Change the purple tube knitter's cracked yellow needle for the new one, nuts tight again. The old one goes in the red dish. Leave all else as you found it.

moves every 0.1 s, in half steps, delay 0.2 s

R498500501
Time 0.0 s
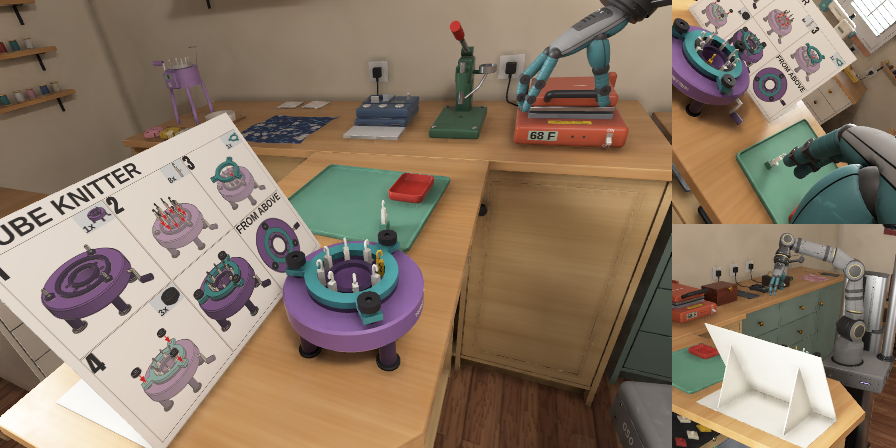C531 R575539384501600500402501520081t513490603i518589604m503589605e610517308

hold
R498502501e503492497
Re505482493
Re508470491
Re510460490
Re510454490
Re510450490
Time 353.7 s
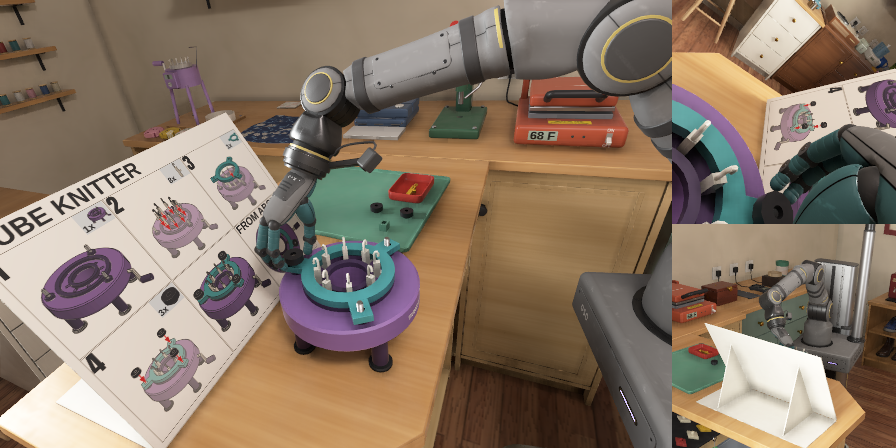C531 R477574358500600501424501435030t512518605i517561606m504560605e568516351

Rt500499500i500495500m500495500
R500500500500502500500t500501500i500498500m500499500
R501500502500516500500t502520494i500488496m500494497
R501500502500530500500t504537483i499477490m500489494
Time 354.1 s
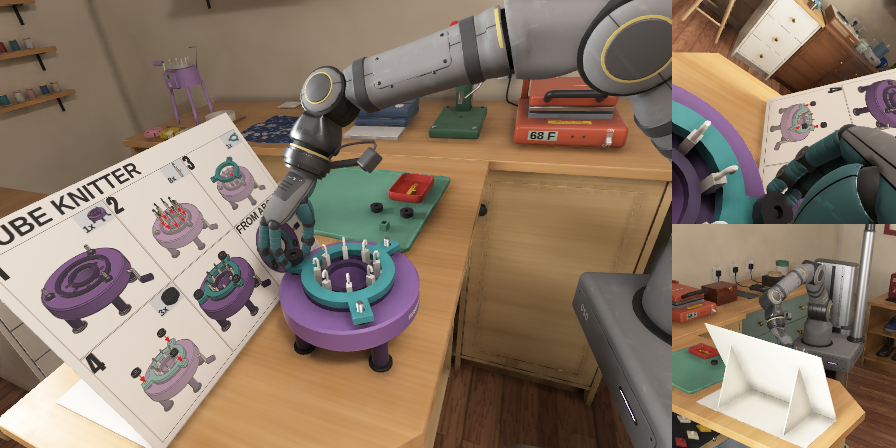C531 R477574358500600501424501435023t513520605i518556606m504556606e568516351

R501500502500540500500t507546472i499470484m500483492
R500498503500544500500t505539478i499474487m501486493
R498498504500546500500t504534484i499478490m501487495
R498498504500546500500t505537480i499476488m502485494
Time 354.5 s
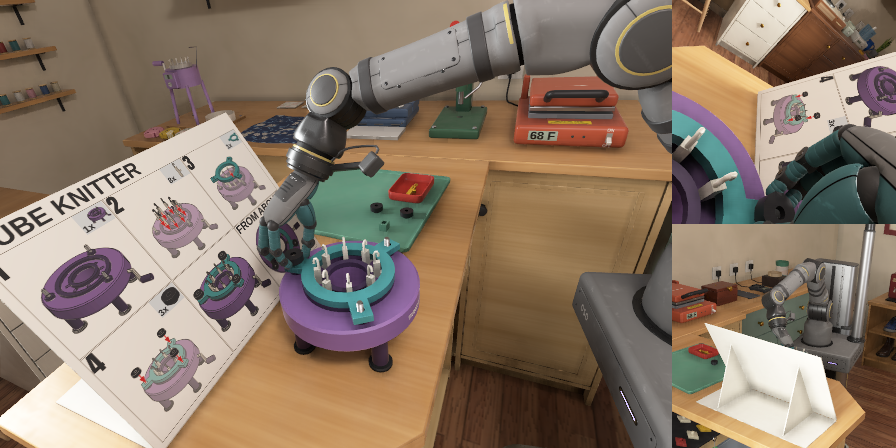C531 R478575358501600501416501445017t513524604i517553605m503555605e570514349

R498498504498534501500t507541475i497474486m501483492
Rt508541476i495476487
Rt510541475
Rt511542473i497475486m499481491
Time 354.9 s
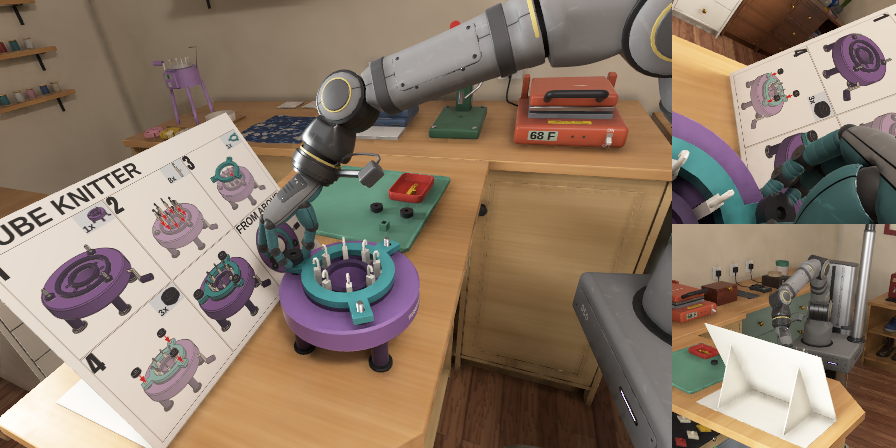C531 R477575358501600500406501467016t510524604i520551605m504556605e573511345

hold
Ri497474486
hold
R498498507502504499500
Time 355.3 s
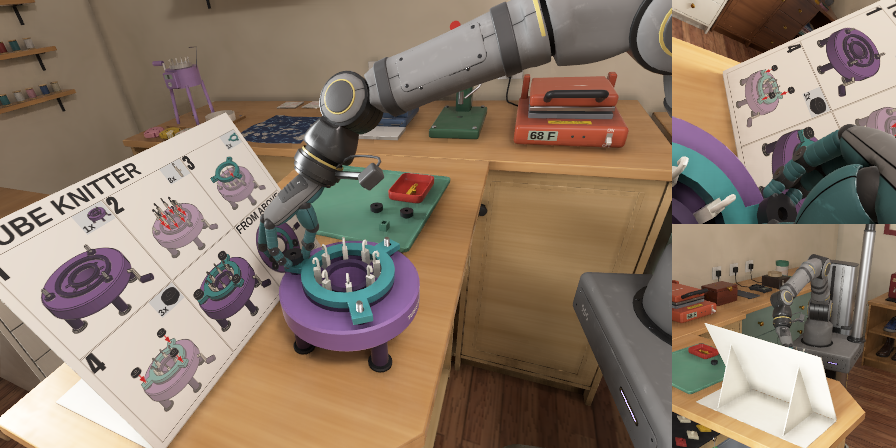C531 R477575357500600500405500469016t509525604i519551604m502556605e574510345

R498498507502520499500
R498498507500536500500
R497498505500534500500
hold
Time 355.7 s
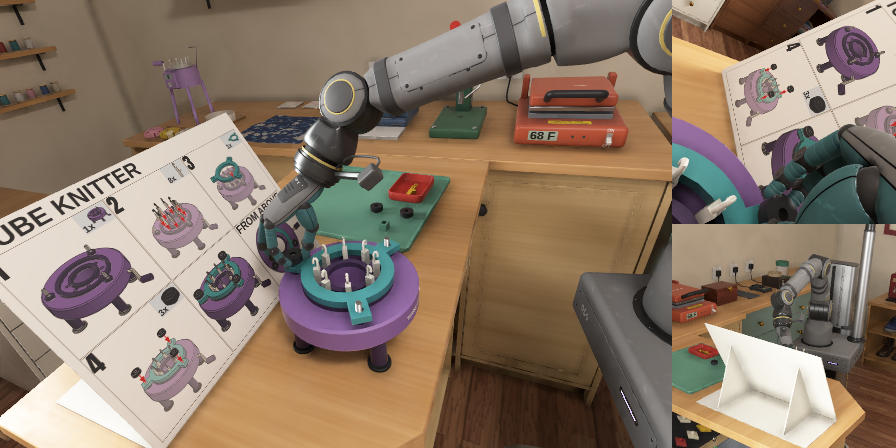C531 R477575358501600500404501472016t509525604i518551605m501556605e574510344

R499498506t512542473
R499498506
hold
hold
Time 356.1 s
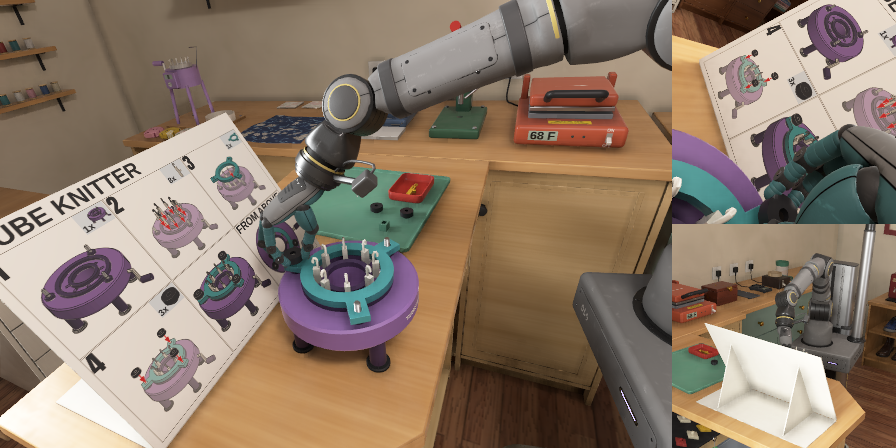C531 R477575358501600500401501486016t509525604i518551604m501556605e575510342

R499498506500512500500
R499498506500524500500
R499498506500532500500
R501498504500534500500
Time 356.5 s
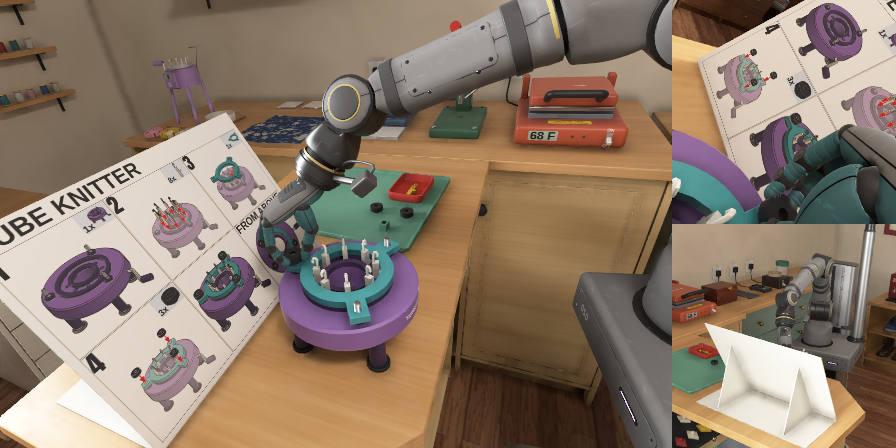C531 R477575358501600500401501487016t510525604i518551605m501556605e575509342

R501498504501526502500t512542473m503480490
hold
hold
hold
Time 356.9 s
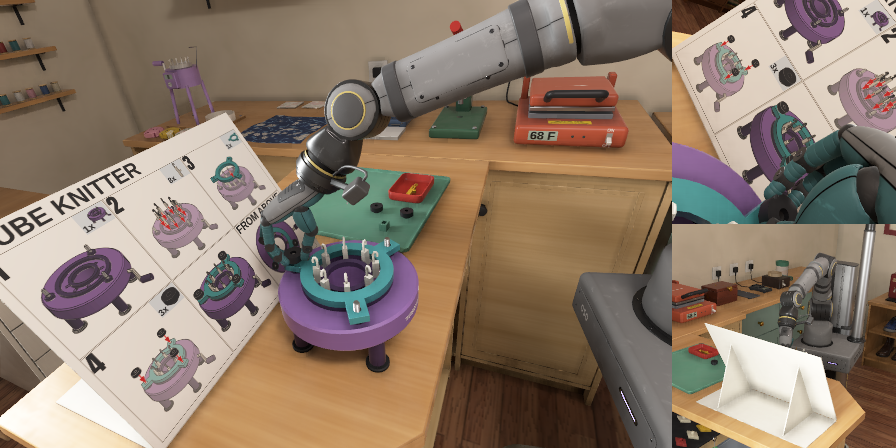C531 R477575358500600500400500504016t510525604i518551604m500556605e576509339

hold
R503498503499512498500
R503498503499524498500
R503498503500532500500t509541474m506480490
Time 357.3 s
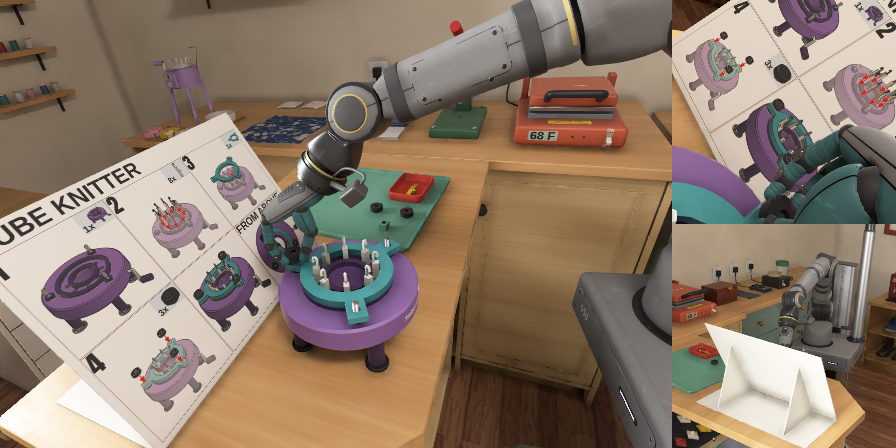C531 R477575358500600500400500506015t513526604i518551604m498555605e576509338

R503498503500534500500
R504498502500526500500
hold
Rt501529479i499478487m505482493
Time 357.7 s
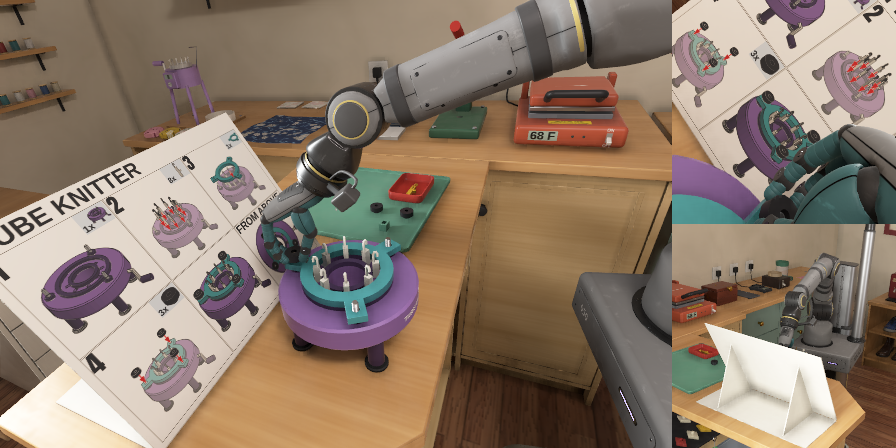C531 R477575358500600500402500520015t513526604i518550604m499556605e576509335

Rt500525483i499475486m504487495
R503498497t500525482i499474485m502489495
Rt500525481i499472484m500488494
Rt500526480m500487493
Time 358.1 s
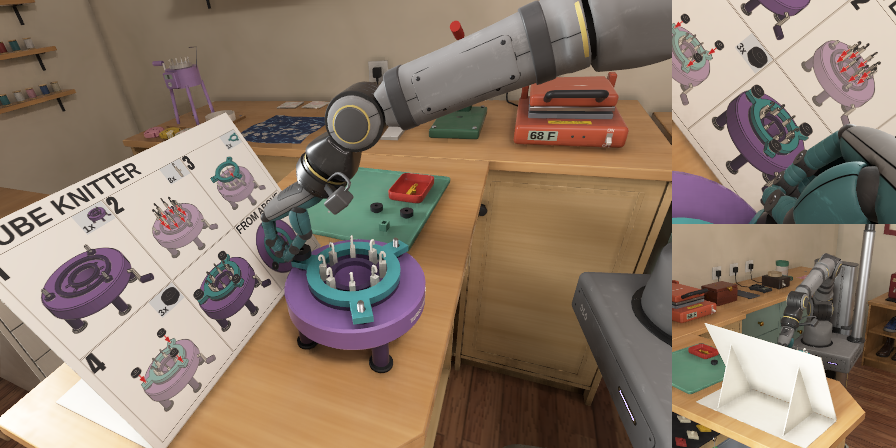C531 R476574359500600500404500526000t520544598i517547603m504546603e576509333

Ri499471483
Rt501527479
Ri498470482m501488494
hold
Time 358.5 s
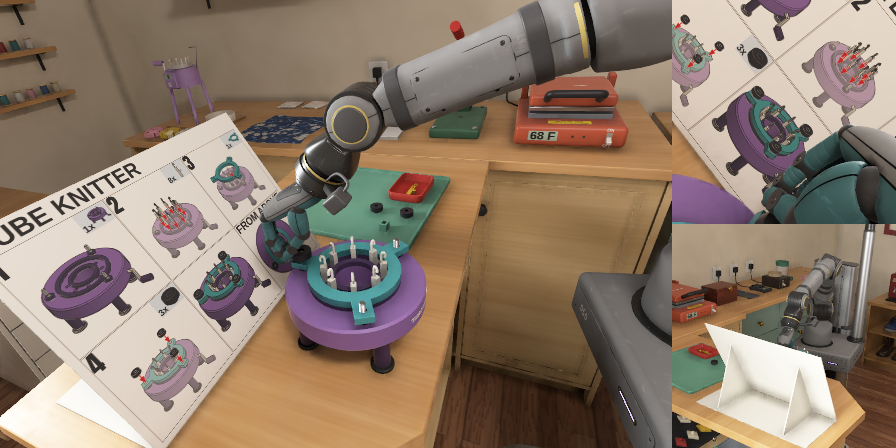C531 R476574359500600500404500527000t519544599i517547604m503544603e576509333

Rt501527478i498469481
Rt501528478m500487493
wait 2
Rt501529477i497468480
Rm500490493
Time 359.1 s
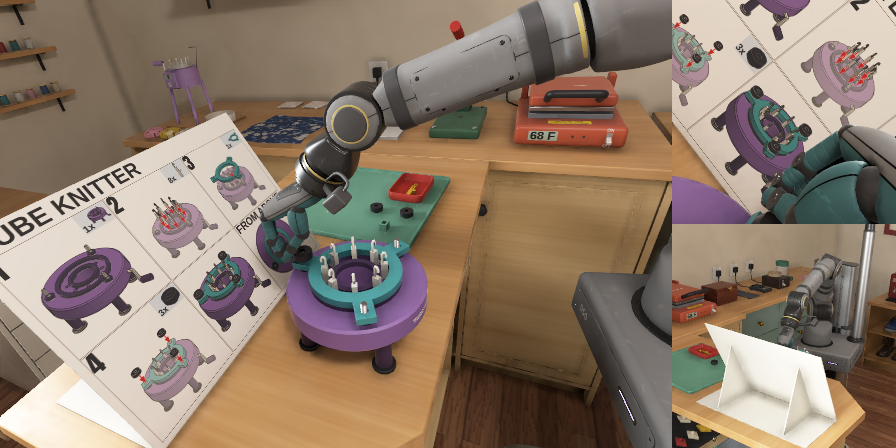C531 R476574359500600500404500527000t519544599i518547605m504541603e576509333

hold
Ri497467479m500489493
R504496499
R504490499
R504482499
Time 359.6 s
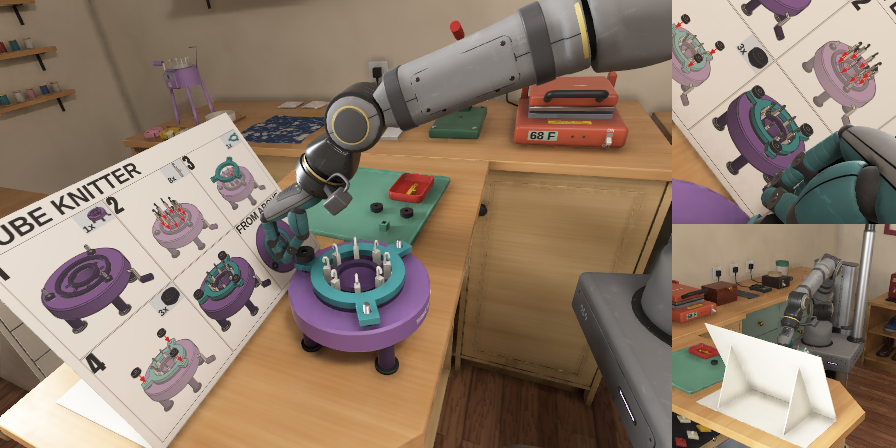C531 R476574359500600500404500527000t518545599i518548606m504539602e576509333

R504466502
R504456505t503529477i497466479
R502462506m500494496
R503478503
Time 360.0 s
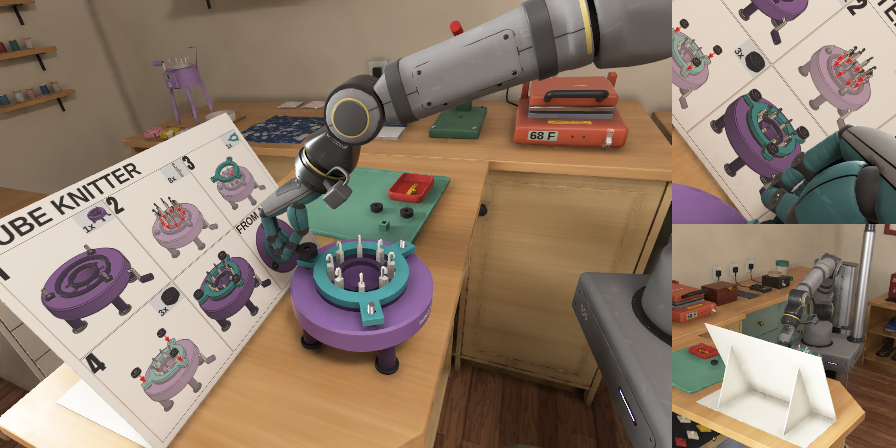C531 R476571359500600500404500527000t517545599i518548606m504536601e577509333

Rt503529476i497465478
hold
hold
R503496513500498500500t505528477i497468481m500500501
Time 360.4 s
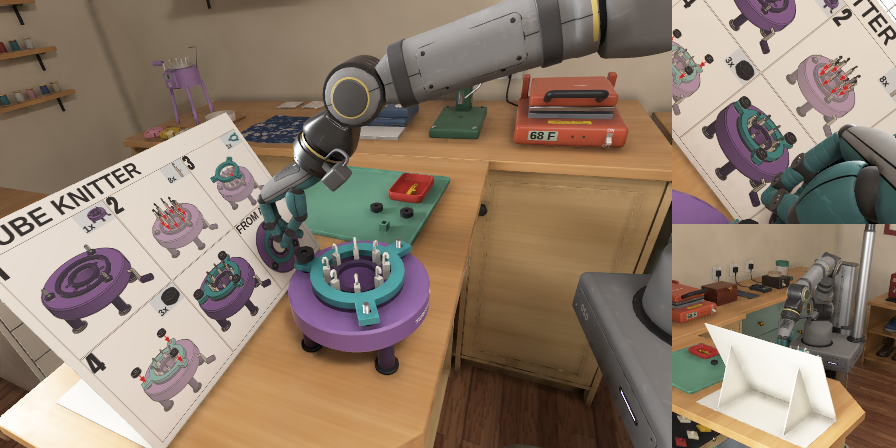C531 R477568359500600500404500526000t515545600i518547606m504530597e578509334

R506492526500496500500t502516489i498478488m500509504
R511486545500492500500t499489502i499501498m500524508
R517484561500490500500t498471505i500516499m499532507
R526488582500488500500t498471505i500517500
R534494599500484500500m499515501
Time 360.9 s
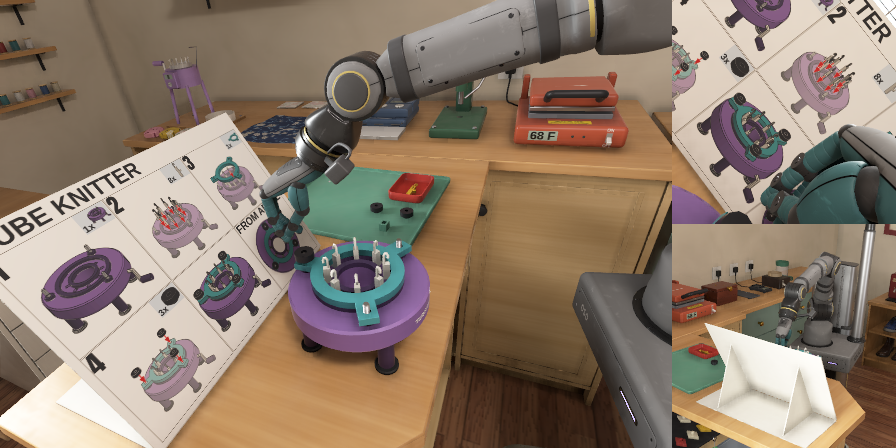C531 R478567362500600500403500524000t515543600i518547606m504537600e578508335

R545502611500484500500
R554510616500484500500t500496500
R558518615500484500500
R561524613500484500500e503504542
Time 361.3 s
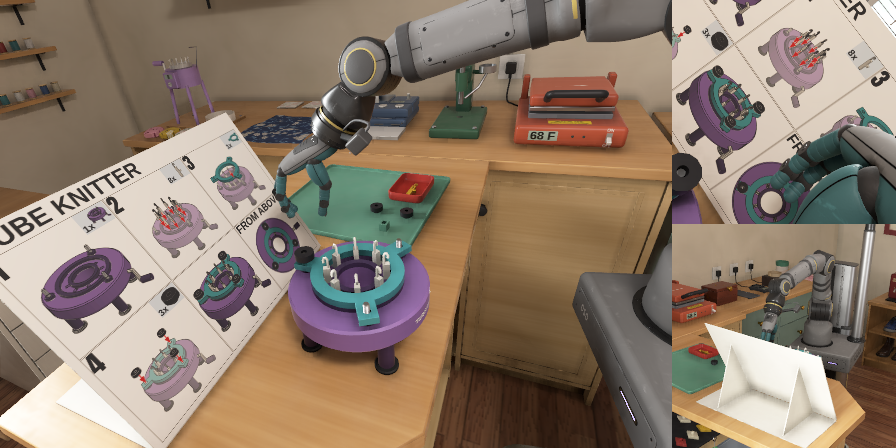C531 R483566376500600500401500517035t512516605i518564606m503564605e579507342

R560530608500482500500
R560532608500482500500
R558534605500482500500
R557538604500484500500
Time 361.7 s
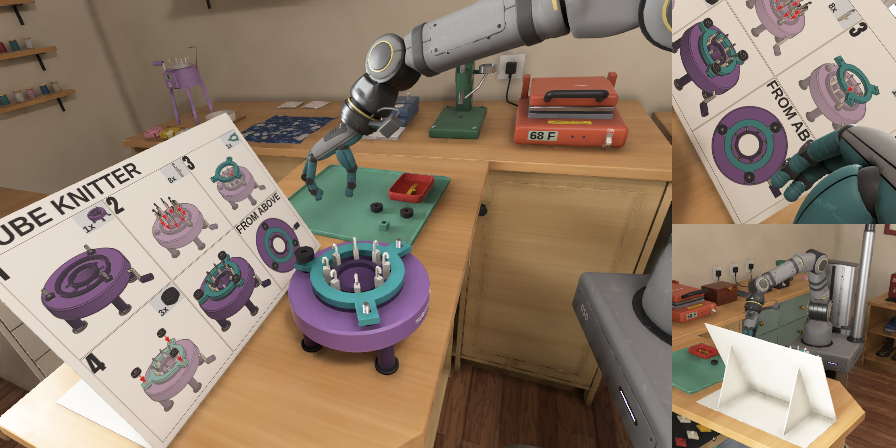C531 R493569395500600500400500508037t513514605i518564606m503564605e581507350

R553546599500486500500
R551554593500486500500
R547564588500488500500
R540572584500490500500
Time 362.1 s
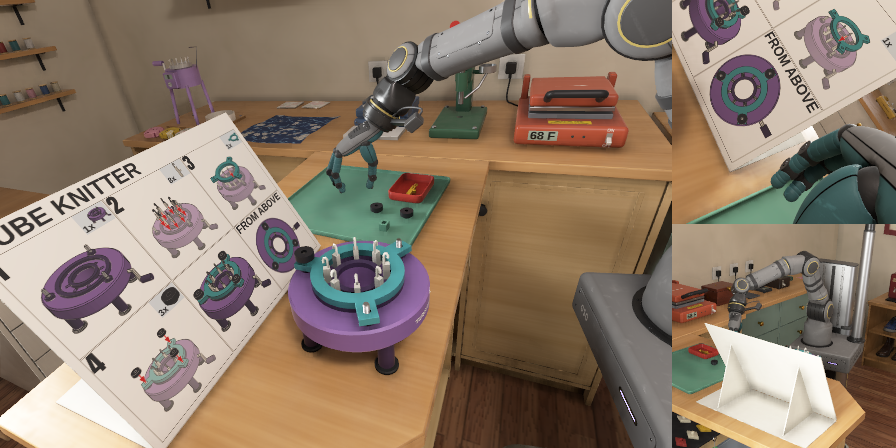C531 R502575411500600500400500498037t513514605i518564606m503564605e579510358

R532574574500492500500
R524568561
R517554546502496499500
R511540532
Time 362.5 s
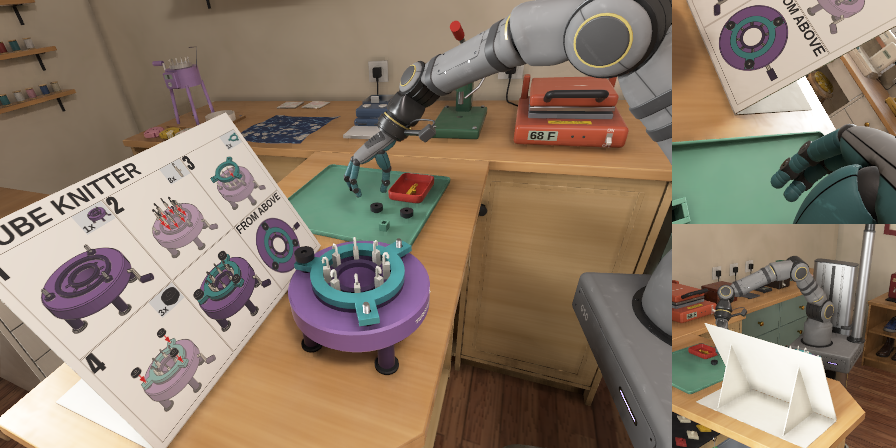C531 R510586425501600500400500492037t513514605i518564606m503564605e576516368

R508524519
hold
hold
hold
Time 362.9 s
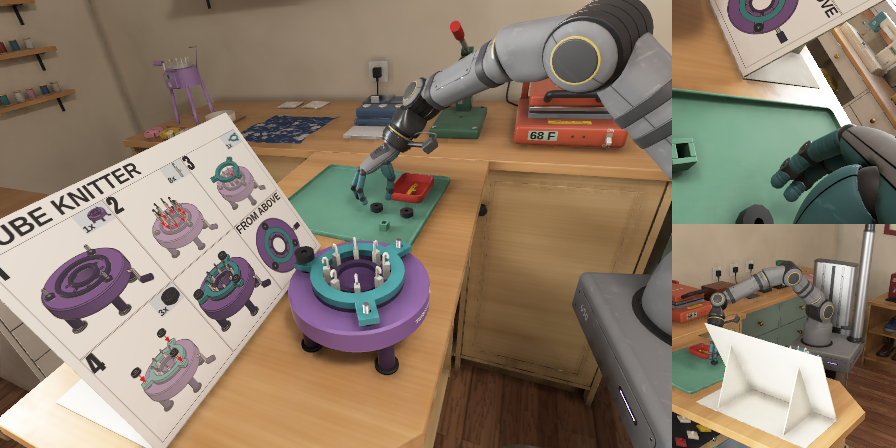C531 R512594431501600500401501490037t513514605i518564606m503564605e575521373

hold
R498508501
R497518500
R496524501
R497522500
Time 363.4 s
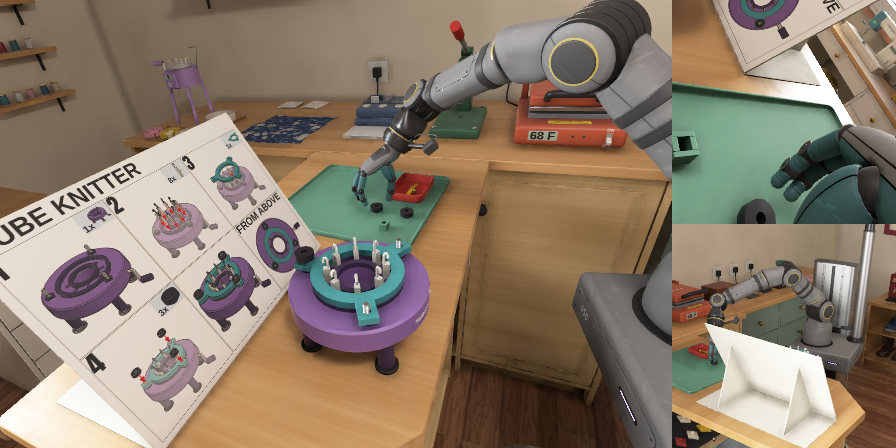C531 R512595432501600500401501490037t513514605i518564606m503564605e575521374

R498518501
R500514500
R500510500
hold
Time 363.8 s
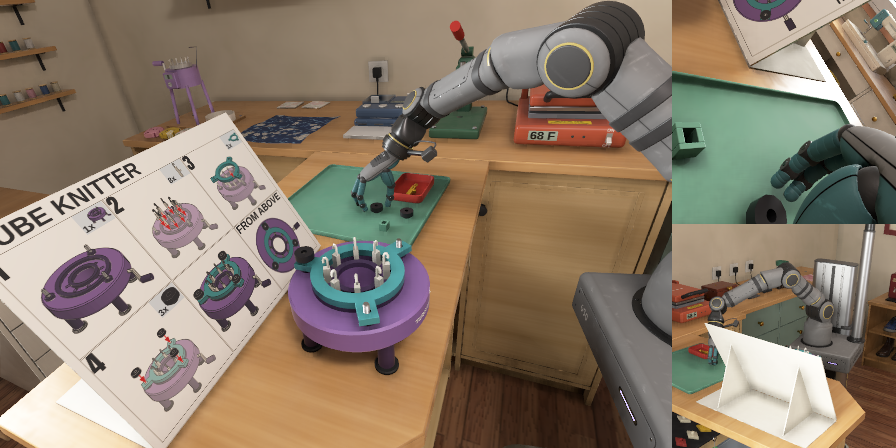C531 R512598432501600500401501490037t513514605i518564606m503564605e574522375

hold
hold
Rt500504500i500496500m500498501
Rt500507500i500494500m500495501
Ri500494500m500495500
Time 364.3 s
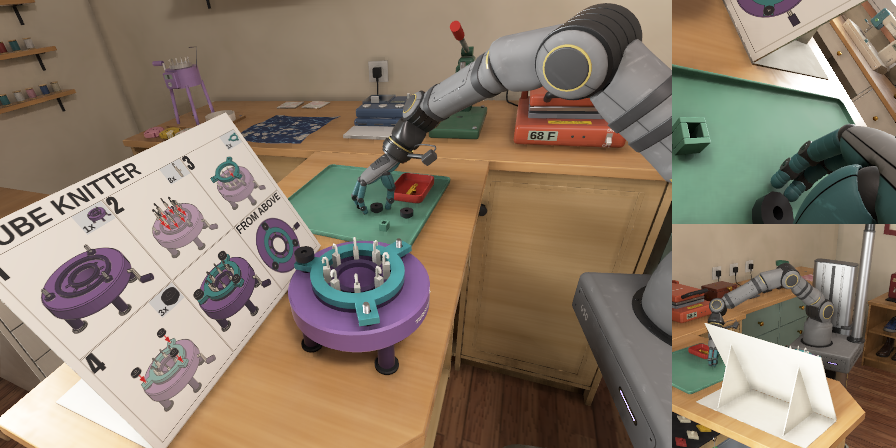C531 R512600432501600500401501490037t513514605i518564606m503564605e574523375

Rt500506500i500494500m500494500
Rt500505500i500494500m500494500
Rt500505500i500493500m500494500
Rt500500499i500498499m500494499
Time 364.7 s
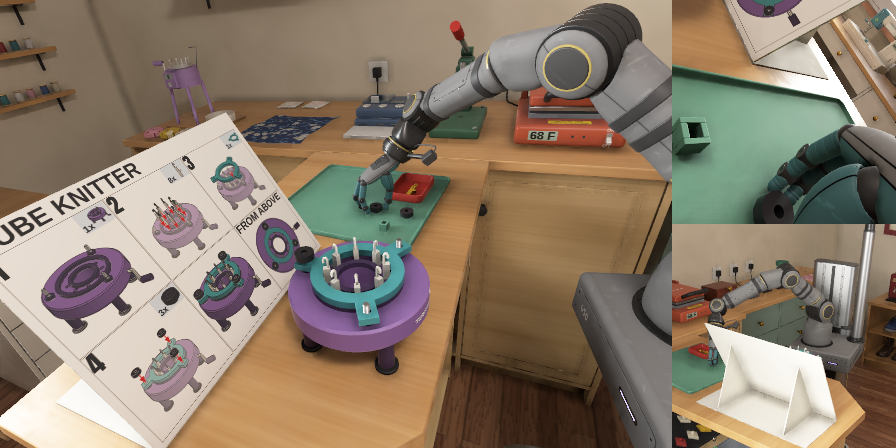C531 R512600432501600500401501490025t513521605i518558606m503559606e574523375

Rt501508498i500494498m500497499
Rt501517495i499491497m501496498
Rt502523492i499487496m501495497
Rm501494497
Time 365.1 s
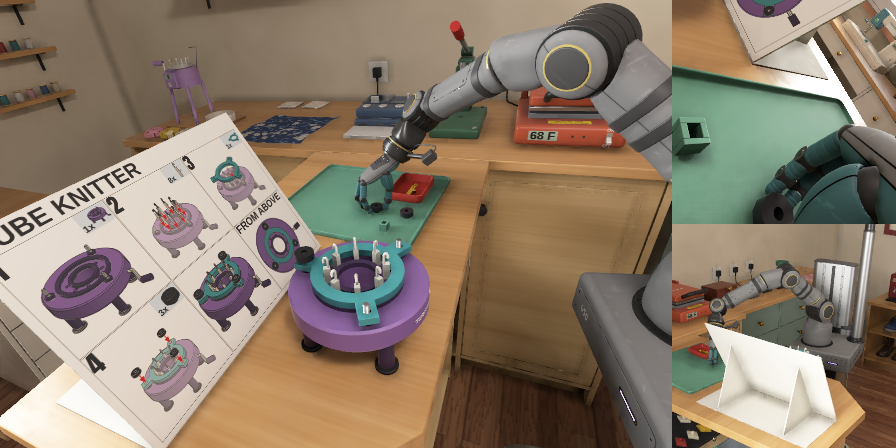C531 R512600432501600500401501490021t513521605i518554605m503555606e574523375

Rt502521493i499486495m500492497
Rt502519494
R500492500
R498482501
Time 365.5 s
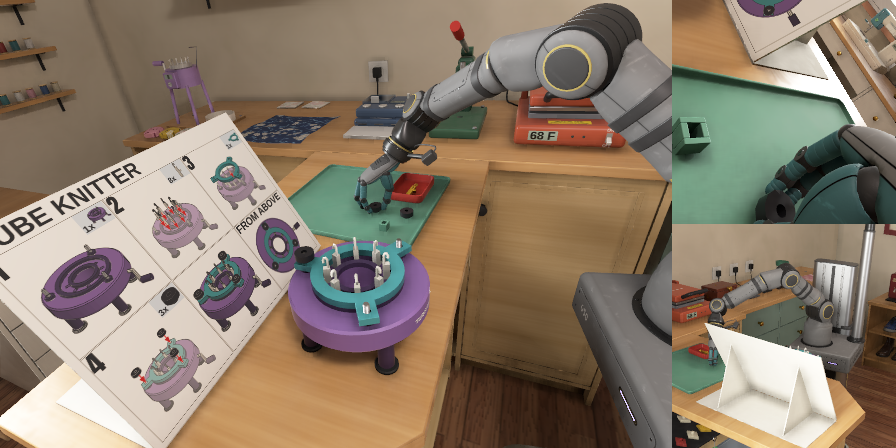C531 R512600432501600500401501490018t513524604i518554606m503556605e574523375

R497466500500498500500
R499450498500496500500
R498432488500490500500
R500416474500482500500e511476478
